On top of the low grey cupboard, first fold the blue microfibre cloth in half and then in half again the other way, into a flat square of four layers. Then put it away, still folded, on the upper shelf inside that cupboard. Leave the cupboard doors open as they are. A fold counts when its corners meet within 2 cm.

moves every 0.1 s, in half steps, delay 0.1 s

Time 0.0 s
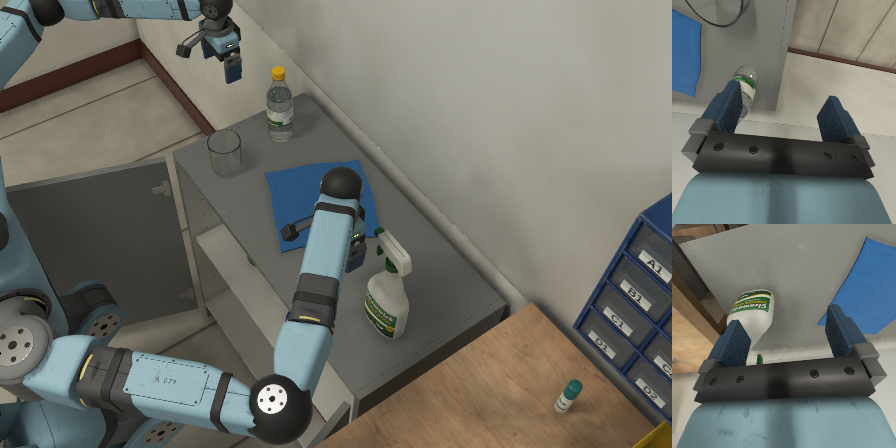C553 R510792456500600500443500582094e486759359 L442792585500600500443500582094e344759598

hold
R500496500 L500496500
R500484500e500484500 L500484500e500484500
R500468500e500466500 L500468500e500466500
R500454500e500456500 L500454498e500456500
R498446500e500454500 L500446498e500454500
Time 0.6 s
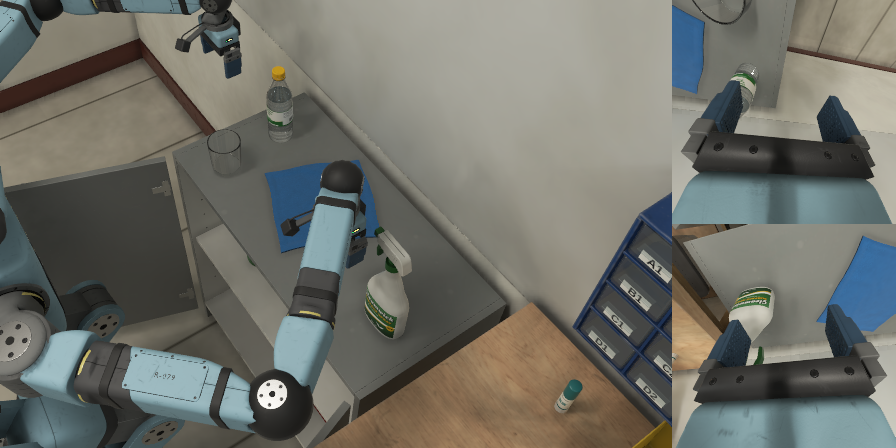C553 R510787456500600500443500582094e486755359 L442787585500600500443500582094e344755598

R500450500e500454500 L500450500e500454500
R500454500e500454500 L500452500e500454500
R500456500e500456500 L500456500e500456500
R500456500e500456500 L500456500e500456500
R500458500e500456500 L500458500e500456500
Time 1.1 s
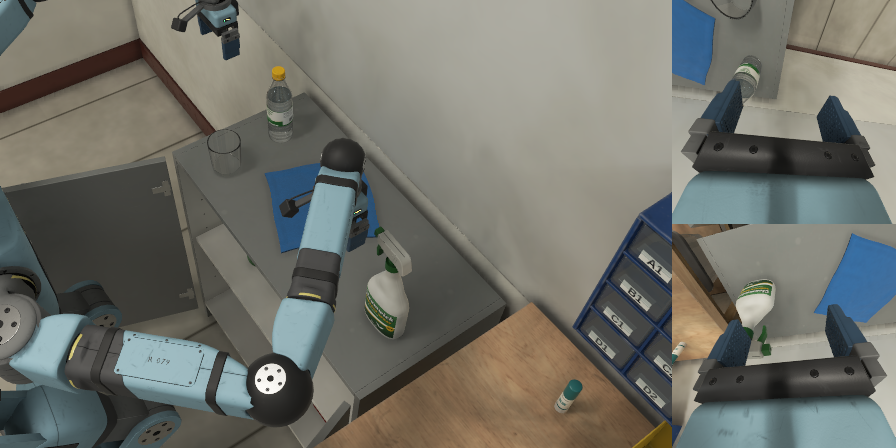C553 R509772456500600500443500582094e486740360 L442772585500600500443500582094e344740598

R500466500e500458498 L500464500e498458500
R500480500e500470498 L500480500e498470502
hold
hold
hold
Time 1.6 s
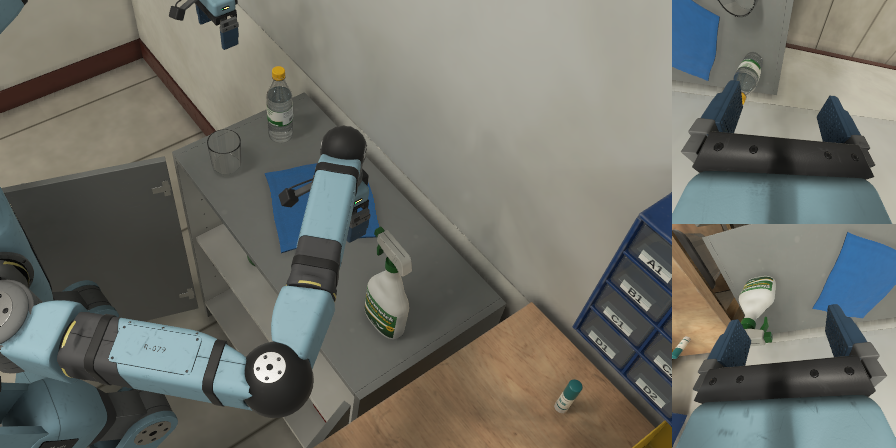C553 R509768456500600500443500582094e486734359 L442767585500600500443500582094e344734598

hold
hold
R474494481500518500460 L512516479500518500460
R451492469500538500460 L528536459500538500460
R457500488500554500460 L538550440500556500460
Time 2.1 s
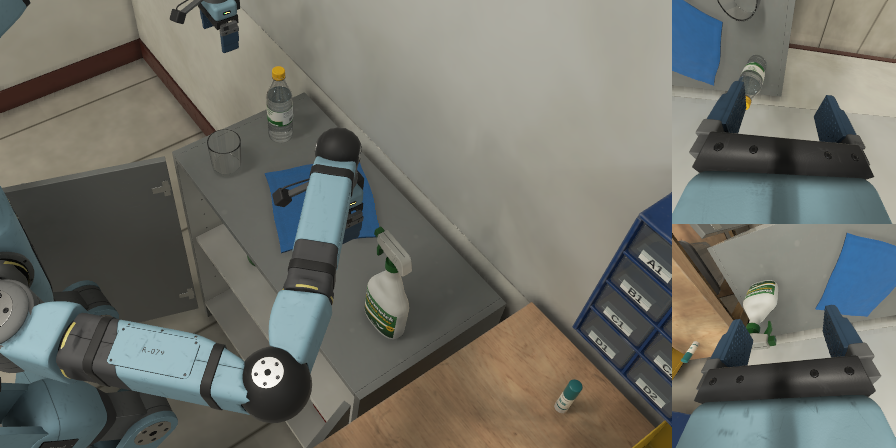C553 R504766452500600500455500589067e485734355 L445771580500600500455500589064e347736597

R468516519500568500460 L543556430500568500460
R464536557500574502476 L547558430500574500473e553524473
R456550582500574502500e517502568 L547554434500574500500e551518469
R450560593500572500500e517506586 L540548438500570500500
R448568595500570498500e515512588 L536548441500568500500
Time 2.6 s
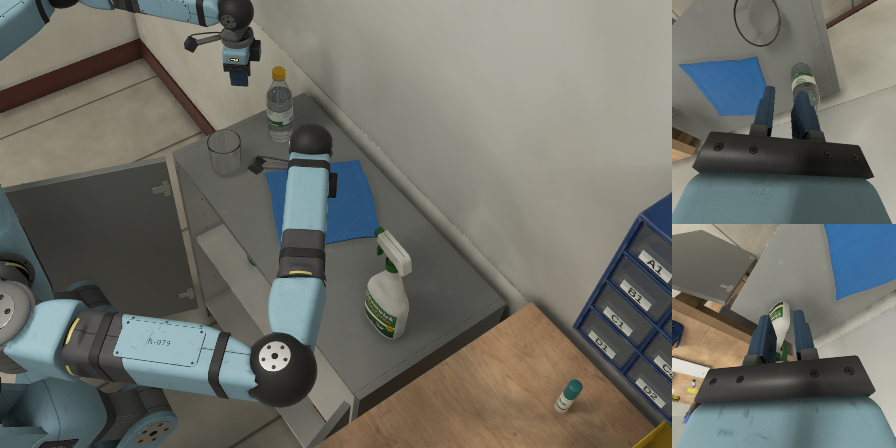C553 R494775465500600500514500599024e487735363 L456784563499600500515500599024e358742591

R453578588500570500500e512522584 L534558445500570498500
R460586578502570500500e508532579 L533570447500570498500
R467598565502570500500e503540567 L531582451500568500500
R475608552502568500500e500544556 L529592455500568500500e533550469
R482612540500562500500 L524598460500562500500e531548469
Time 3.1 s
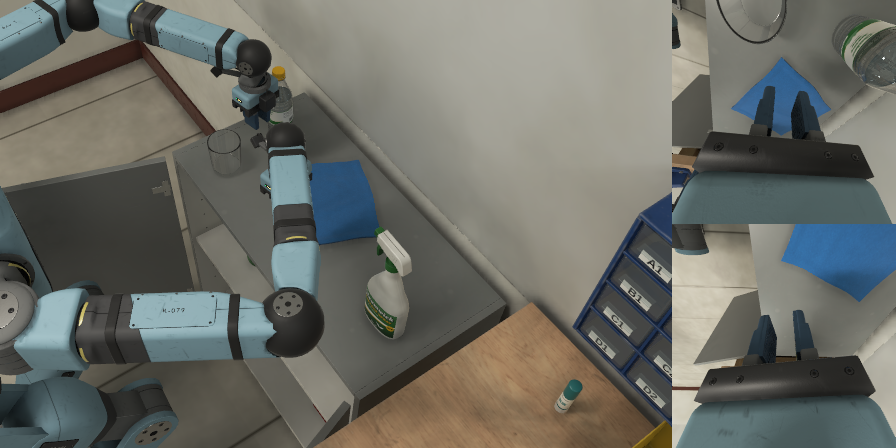C553 R483799487500600500572500569024e490741386 L465804549500600500572500569024e370750583

R484612535500556500500 L520596466500554498500e525540472
R487616529502550498500 L515602471500550498500
R492612523502544498500 L514596477500544500500
R497590514502534500500 L510576483500534500500
R499562508500522500500 L505552488500522500500
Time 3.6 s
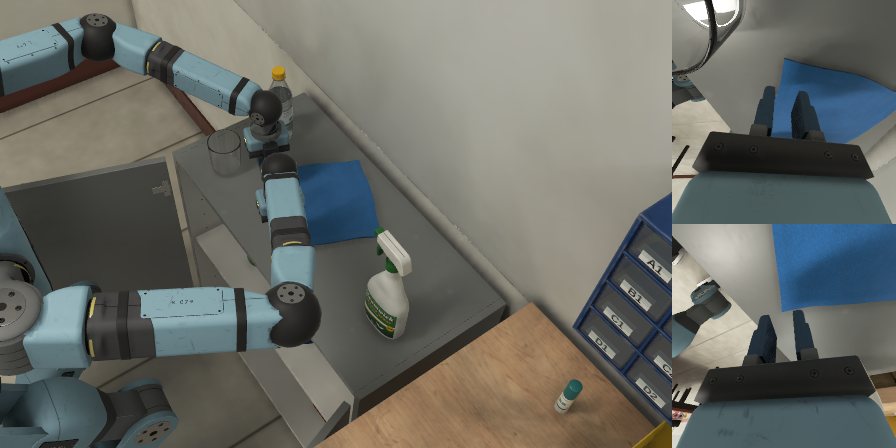C553 R479829495500600500596500528024e489756398 L470830541500600500596501527024e377764575

R500530502500512498500 L500524496500510498500
L498508498
hold
hold
R498522496 L502522496
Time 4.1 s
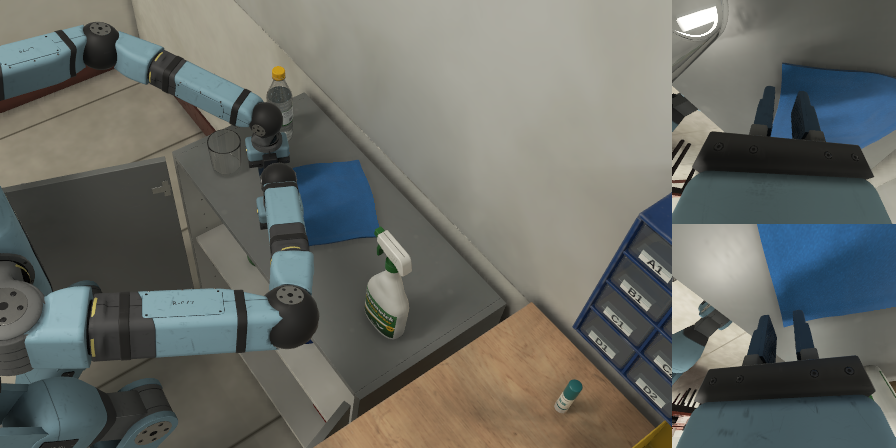C553 R479835495500600500598500520024e488761400 L470835540500600500598500520024e378768573

R499544492 L503544494
R501544492 L501544494
R500530496500500500492 L500528500500500500492e507506493
R502512500 L502512500e507498495
R506508501500500502485 L506510501500502500485e507502493
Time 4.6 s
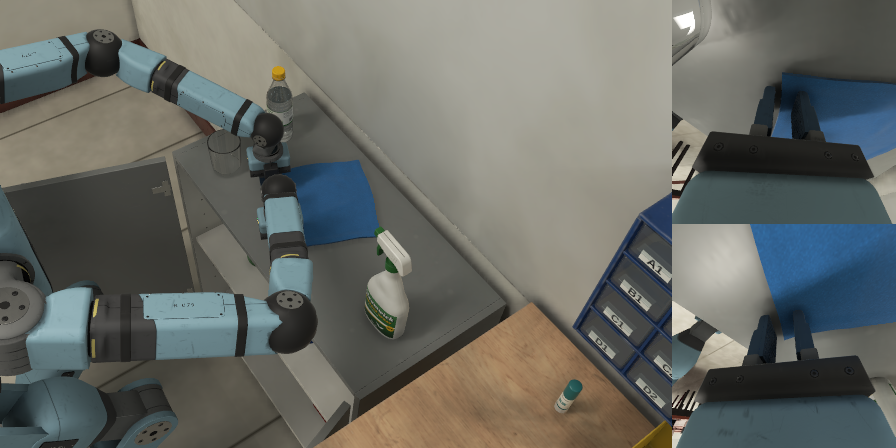C553 R479843494501600500598499520016e487765400 L471842539501600500598499520016e379771570

R510508501 L508510503e503506494
R510508501500500500495 L510510503500500502495
R508508501500500500495 L510510503500500502495
R508510501 L508510505
R506508501 L504508504
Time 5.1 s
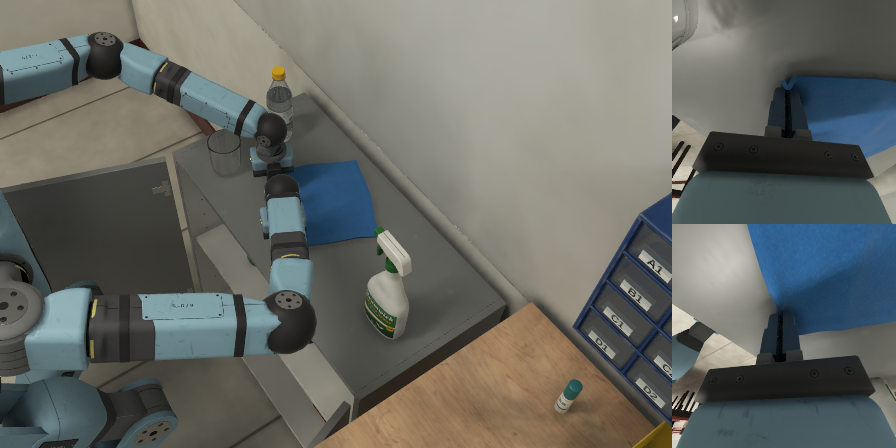C553 R481842495500600501598500520004e487765400 L473842539500600500598500519004e381772568

R504504500 L502506502
R502502498 L502502502500498500490
R502498496 L500498500
R502488484498496500500 L493488487500496500500
R501478470498492500500 L487478469500492500500
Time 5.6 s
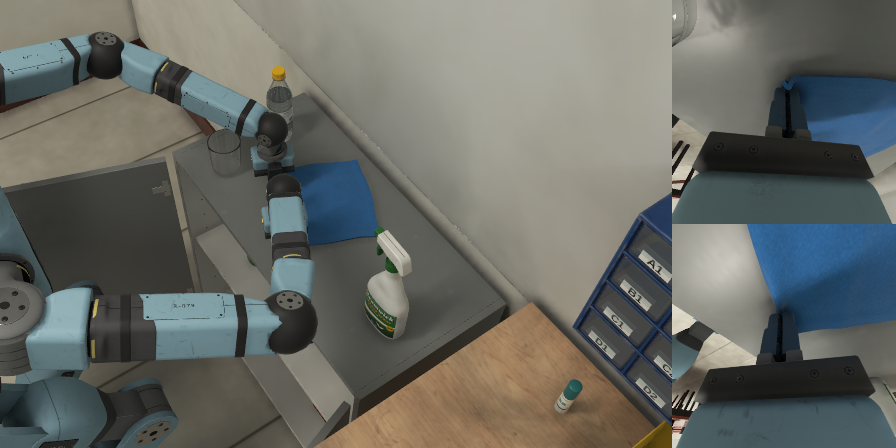C553 R482842494500600500598500520003e487765399 L473842538500600500598500521003e380771569

R498472460500488500500 L479472454502488500500
R497472453500484500500 L472474443500484500500
R495478447500480500500 L466478436500480500500e499486506
R492484443500478500500 L463482432500478502500
R486484438500478500500 L457484427500478502500
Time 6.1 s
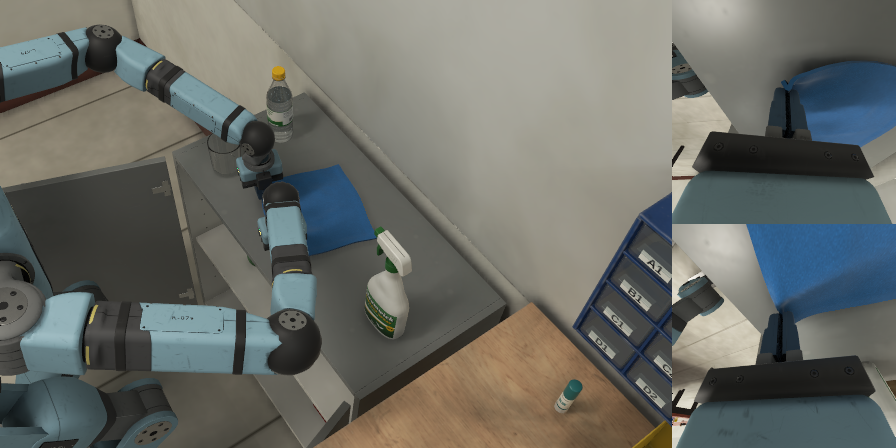C553 R481835482500600500594499535003e489760388 L466835524501600501594499535003e379768571

R480484438498478502500 L449486425498478500500
R468486442498482502500e499480452 L441486432498482500500
R455486449500488500500 L432486439500486502500e491494511
R443484452500490500500 L425486442500490502500e491492511
R435484451 L425484444500494500500e489494513
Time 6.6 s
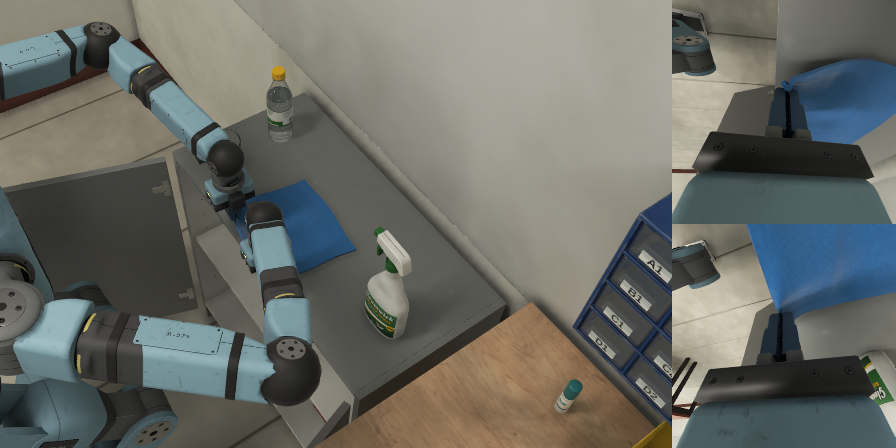C553 R472831466500600500587499550003e489755373 L449831505500600500587500550003e378768573

R444488460500496500500 L438488458500496500500
R459492472 L457492472
R478498484 L477498486
hold
R500500500 L500500500
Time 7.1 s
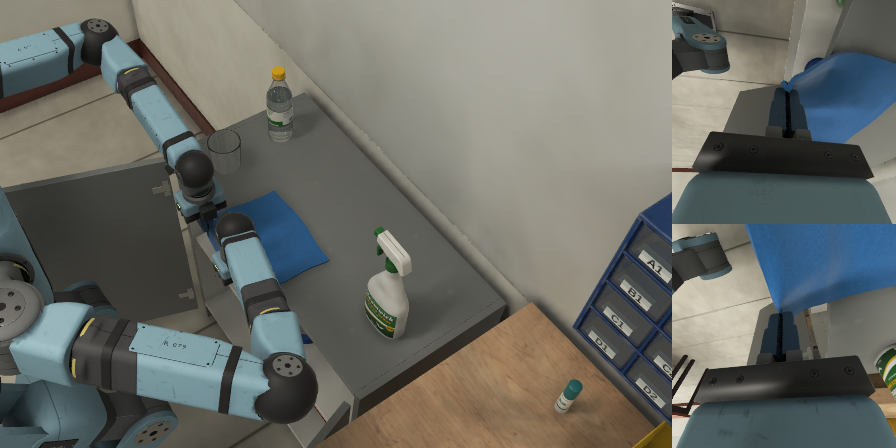C553 R461829458500600501585499552003e488754365 L437829497500600500586500552003e376767575

hold
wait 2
R517488512 L517488512500498500500
R534476524498498500500 L534474524
R553470535 L551468535500498500500
R566470545500498500500 L564472543500498500500
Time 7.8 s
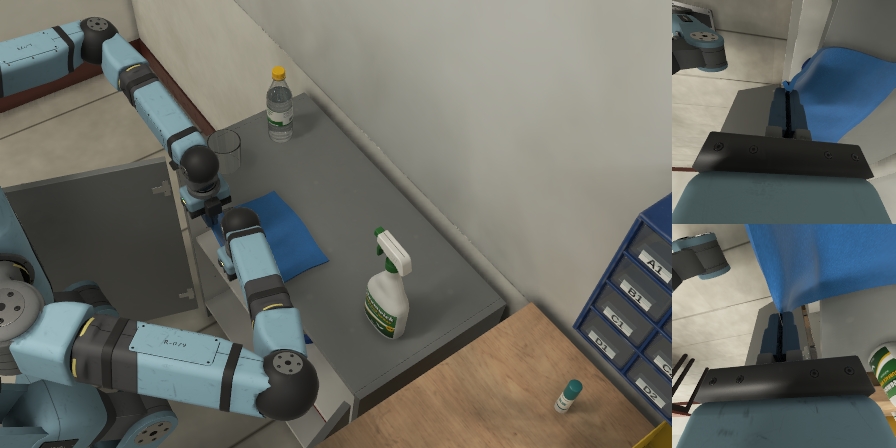C553 R466825461500600500585500553003e488752368 L442825500500600500585500552003e377765574

R571476549 L570476547
R571484549 L569484549e515484487
R570498547 L570500547e518490484
R568514545 L566516545e518502480
R562532542 L560530542
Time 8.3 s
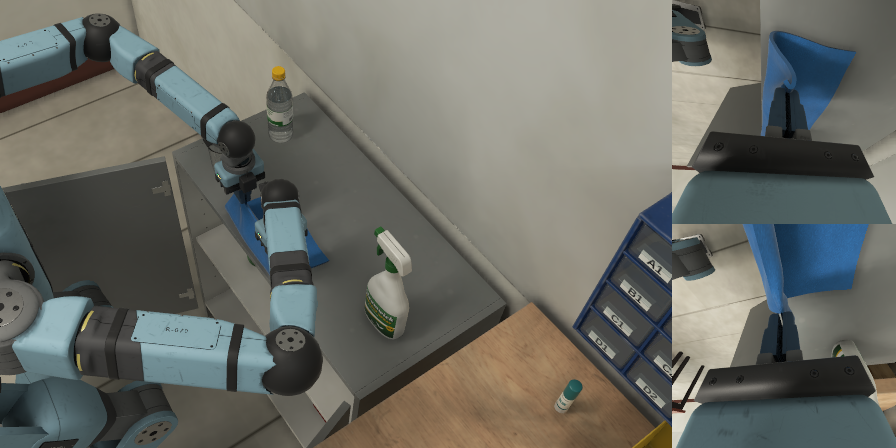C553 R485821474500600500585500553003e489752379 L461822513500600500585500553003e381763570

R554542538 L553540535
R545546531 L543546530
R538544526 L538546526
R530546521 L530548521
R526546517e497518528 L524546517
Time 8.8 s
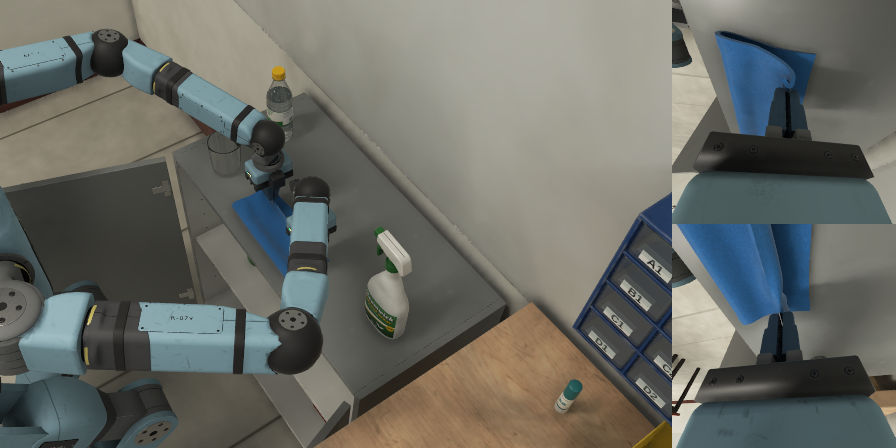C553 R497831483500600500585501553003e489757387 L473831521500600500585500553003e385768565

R517536512 L517536512
R509524507500500500533 L509524507500498500533
R504512502 L504512502
hold
hold
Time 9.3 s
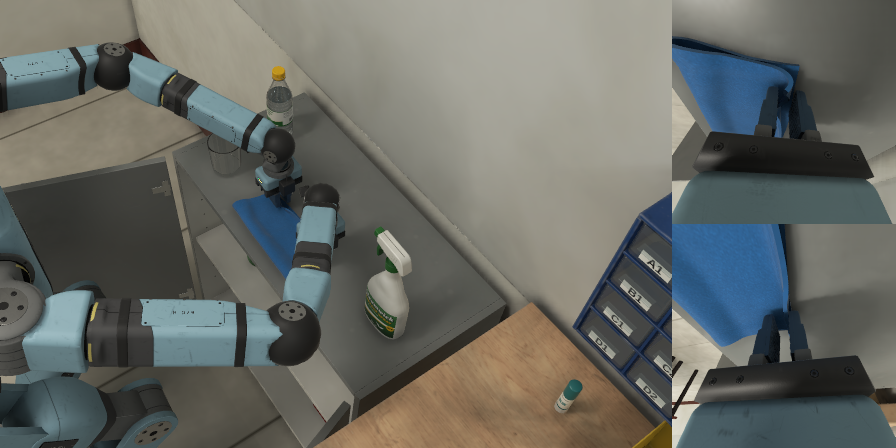C553 R502840486500600500585501553036e489761392 L477840524500600500584500554036e386772561

R500496500 L500496500
R500474500 L500474500e501480506
R500454500500500500493 L492452495
R500458500 L462446476500492500500
R496474504500494500500 L428454457500482500500
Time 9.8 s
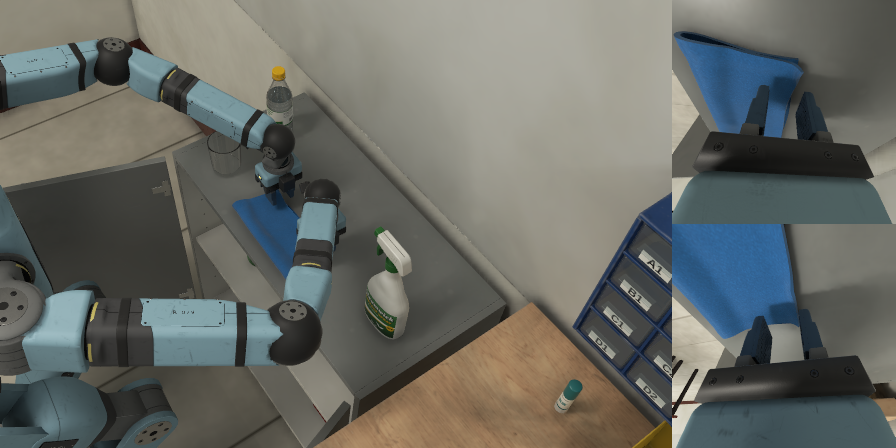C553 R502834486500600500585500553036e489758391 L477834524500600500584500554036e386769562

R482482520500470500500 L408456453500472500500e463476553
R466482537500442500500 L398454452500462500500
R453478550500428500500 L392456457500452502500
R446478555500422500500 L389458469498444502500
R442486560500420500500 L385464488498436500500e442488554
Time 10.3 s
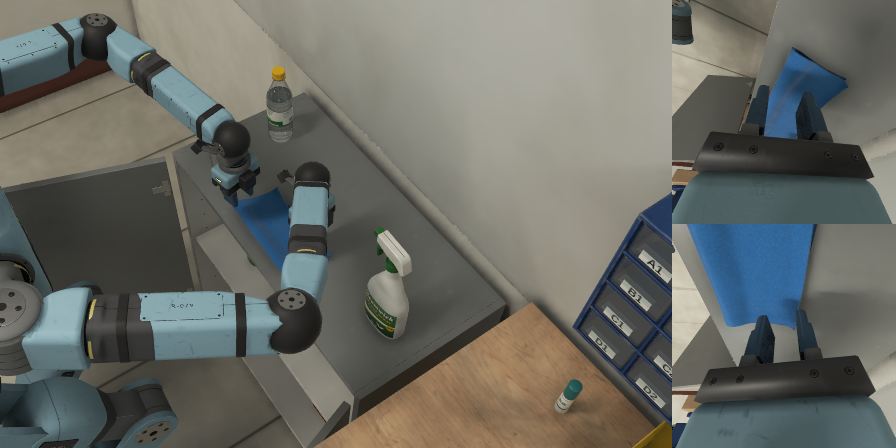C553 R495828493500600500559500580029e489756396 L452822512501600501564499576036e376763576

R439496566498422500500 L381470508500430502500
R435504570492422499500 L381474526500426502500
R430512571484424498500e471496604 L390478537498424502500
R428520573478428496500 L412484535498436502500
R432526572475432493500 L439492528500456502500
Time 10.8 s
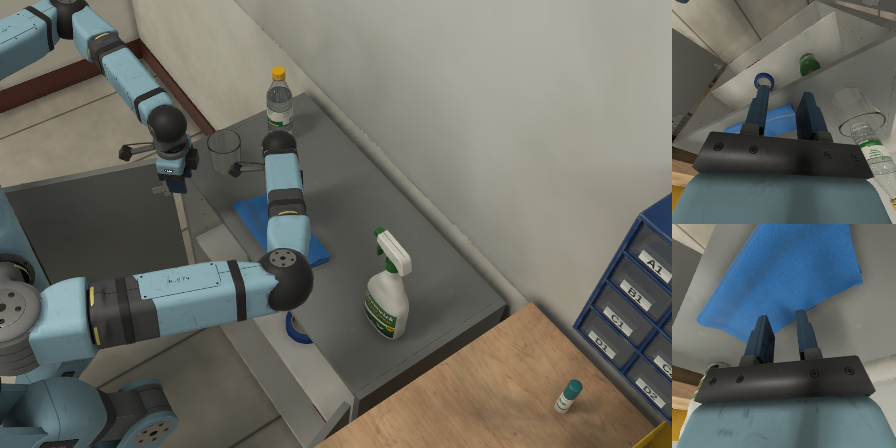C553 R478828511502600494489507599029e484756418 L421813515501600500504500600036e356761591

R444526559479446494500 L468498515500476502500
R460520542484462494500
R480512522492480497500
hold
R500500500 L500500500
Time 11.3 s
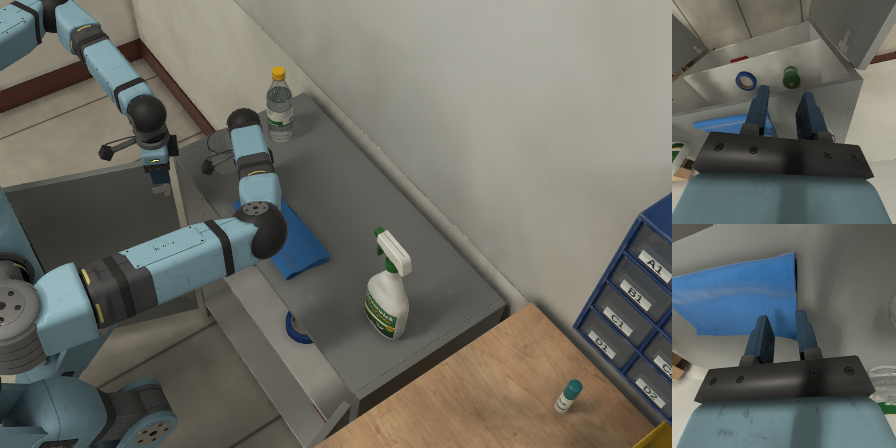C553 R464833525513597479448524582029e473757440 L412812518500600500483500599036e349762595

hold
R500504500500500500500
R502526502500496500500
R506550505500494500500
R504548502 L500500500
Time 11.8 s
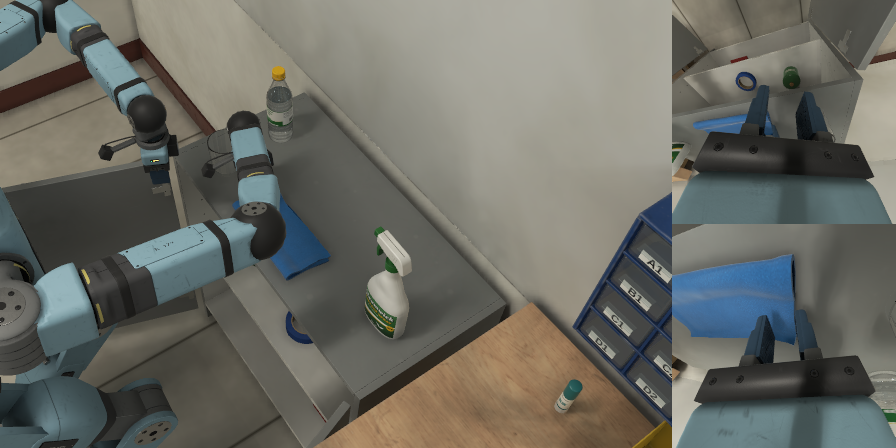C553 R465837525513597480447524581029e473758441 L412812518500600500483500599036e348762595

R502532500500500500490
R502516496
R505512490500500498487
R507510491
R507508491500500500494
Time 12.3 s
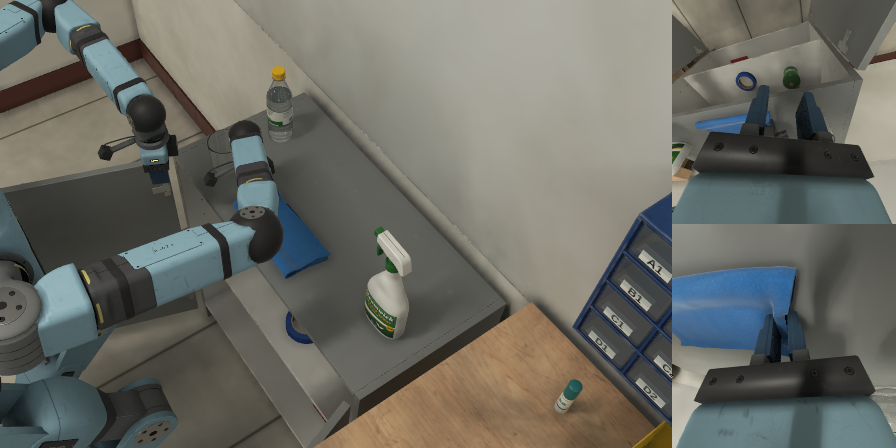C553 R465842525514597480446524581013e472762442 L412812518500600500483500599036e348762595

R509506489498500500494
R507506491498500500495
R505504494500500502495
R502502496
R502500498
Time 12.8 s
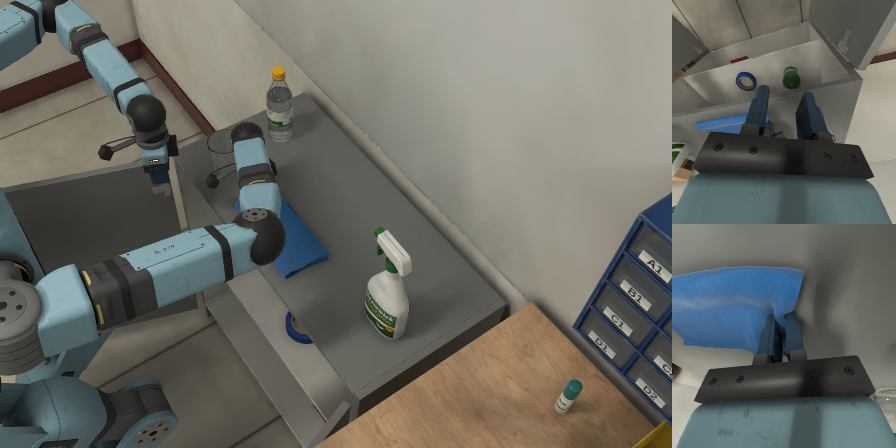C553 R467842523513597480446524581009e473762440 L412812518500600500483500599036e348762595

R502492498
R503470494
R505450490502500500500
R509446487508500505500
R510456485511500507500
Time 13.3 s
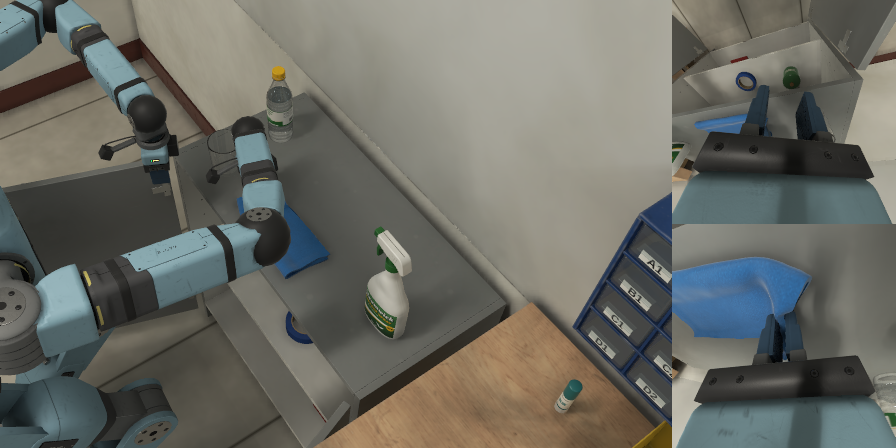C553 R468833521512598483446521581009e476757435 L412812518500600500483500599036e348762595

R507476489
hold
hold
R500500502
R502496498502500502500
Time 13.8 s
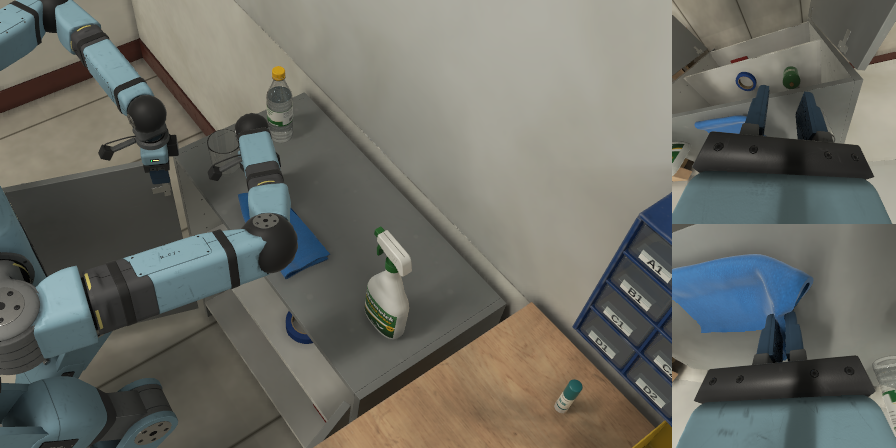C553 R469830520510598485445518582009e478755432 L412812518500600500483500599036e348762595

R512482483506500505500
R524468466509500507500
R537462447519500512500
R545466434526498519500
R549474431530498521500
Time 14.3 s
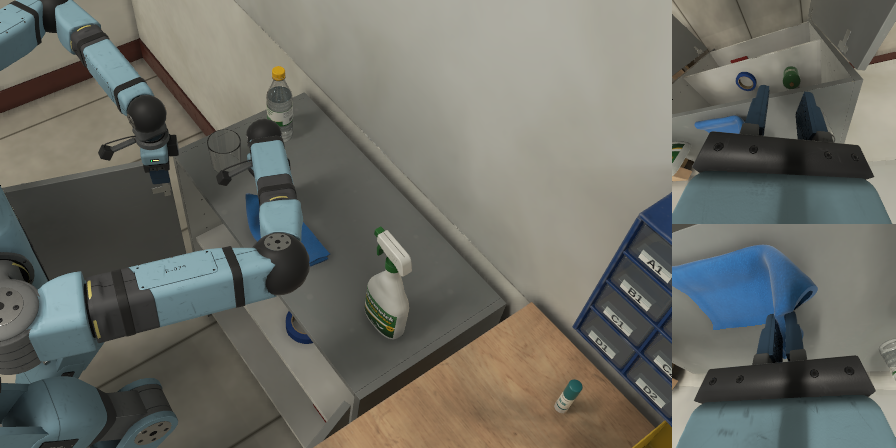C553 R475823511503600497444504583009e484753420 L412812519500600500483500599036e348762595

R547488432530498521500
R545508434530498521500
R545528436530498519500
R542542442526498517500e497536407
R535548449523498514500
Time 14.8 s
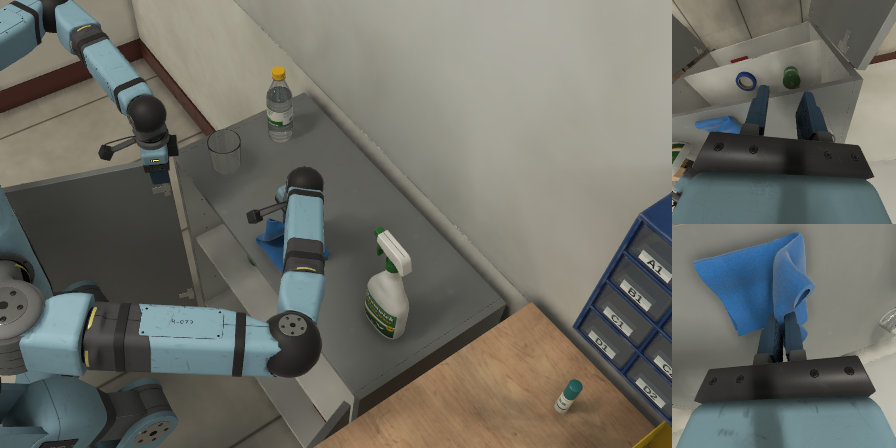C553 R487825493484595525445470578008e489759386 L412812518500600500483500599036e348762595

R528552461519498512500
R521552470513500509500
R514540479508500505500
R507528489506500503520
R502514496
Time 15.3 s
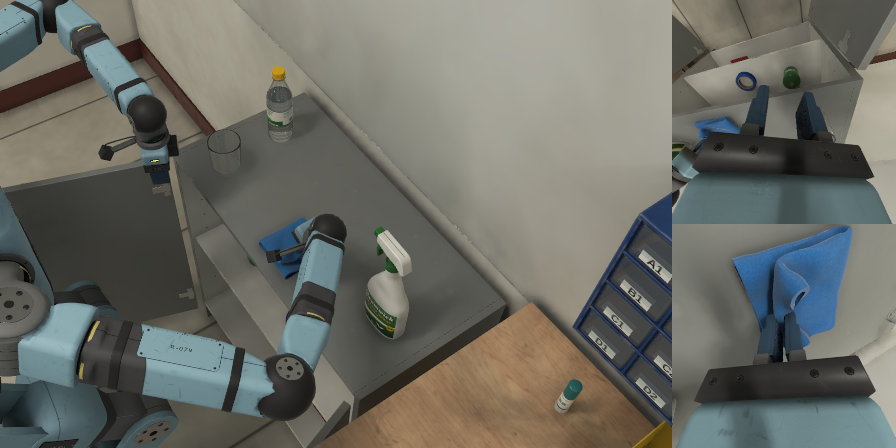C553 R494837484475589537447455572008e487769373 L412812518500600500483500599036e348762595

hold
hold
R500498500
R505492494
R507482491498500500500
R507464487488508497500
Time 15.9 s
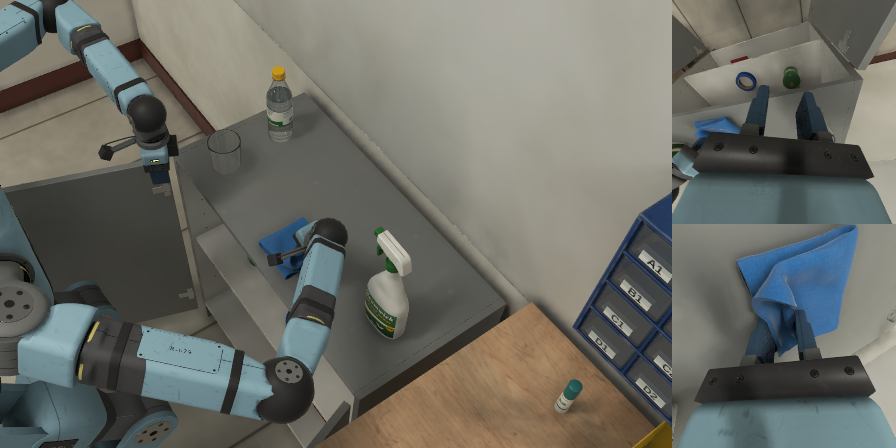C553 R494838484475589538447455572028e486770371 L412812518500600500483500599036e348762595

R505450486481522494521
R493464493482548496500
R478488500488574499500
R472500501492586501500e502480496
R472502499494588501500
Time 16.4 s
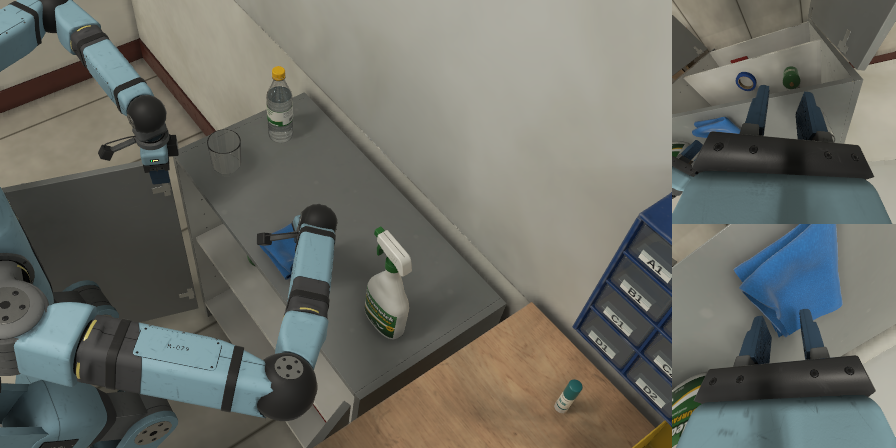C553 R492829481492594533483467593049e488761370 L412812518500600500483500599036e348762595

R472502499494588501500
R472504499494588501500
R470508497494590501500
R472510497494586501500
R476510498496572502500
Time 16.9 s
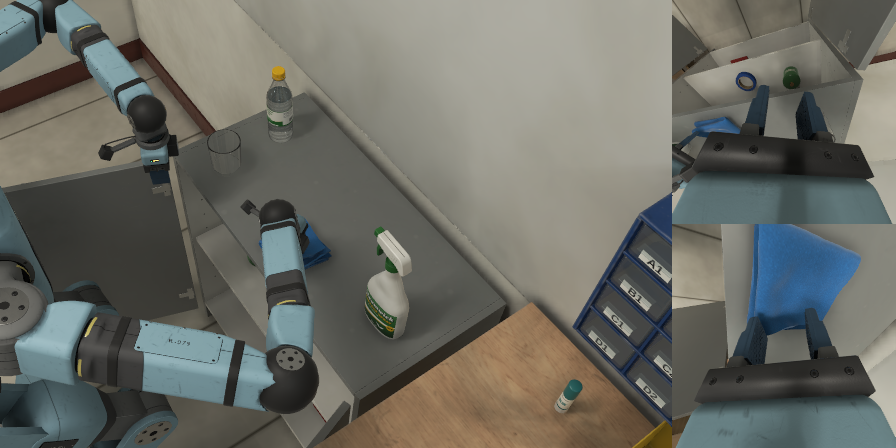C553 R485830481514596525552472580049e488762373 L412812518500600500483500599036e348762595

R480510498496554502500
R490504499498528500500
R498500500500508500500
R500500500
hold
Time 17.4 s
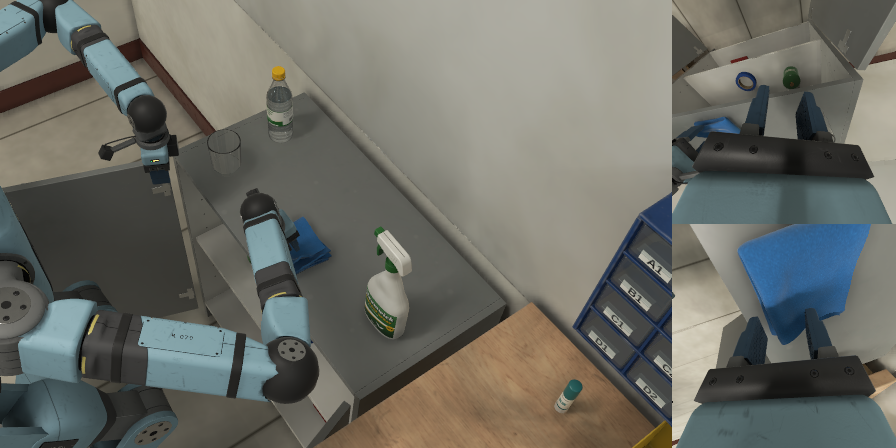C553 R481832481522596515580474553049e488765378 L412812518500600500483500599036e348762595

R498504502
R492520503e501500510
R487536505498498500500e499512514
R490538503e497518512
R494534501500498500500
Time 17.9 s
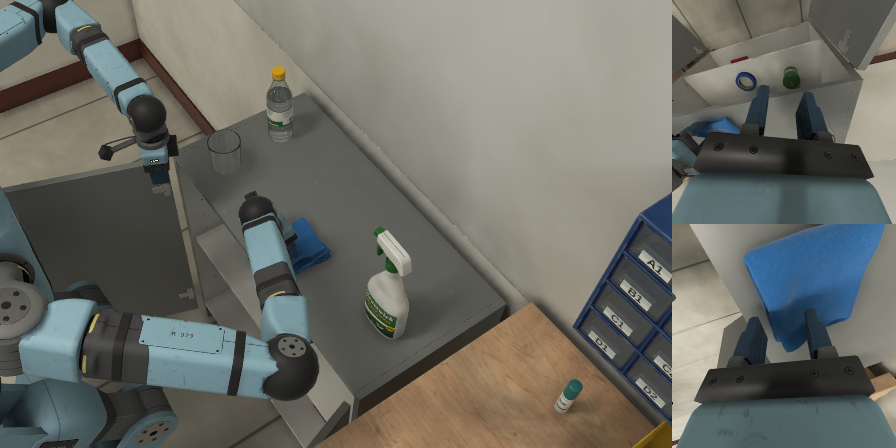C553 R479836481522597514580474554049e488766380 L412812518500600500483500599036e348762595

R498526502
R500520502500500500488
R504512502
R508510505500500500476
R510508505
